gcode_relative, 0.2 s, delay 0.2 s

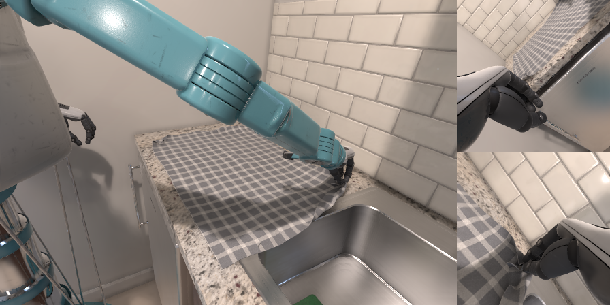R 401 -759 966, 25 -32 -92, 82 -44 37, 0, tips 14 40 125, 22 50 126, 6 50 126. L 308 31 976, 12 -13 -98, -66 73 -18, 10, tips 15 -34 124, 21 -59 125, 4 -60 125. Camera -243 -619 1324, 85 25 -46, 30 -95 5

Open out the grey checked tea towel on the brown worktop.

T1 G91 G1 X-2.2 Y-1.2 Z-5.3 A-0.1 B0.1 C-0.3 S0.0
T2 G91 G1 X0.0 Y0.0 Z0.0 A0.0 B0.0 C0.0 S9.9
